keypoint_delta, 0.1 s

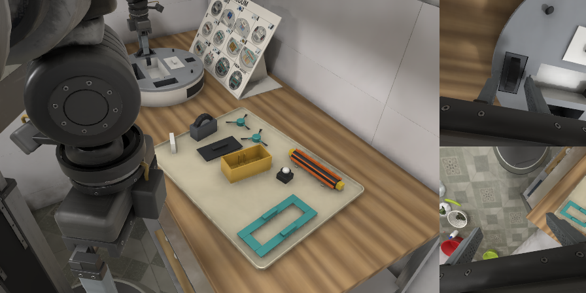R -96 332 221, 0 100 0, 16 0 99, 110. L -285 571 1255, 0 100 0, 44 0 -90, 42. Base. Camera 668, 0 64 76, 100 0 0

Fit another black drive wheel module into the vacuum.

R500500500 L500477499500501500500501501 B500500500
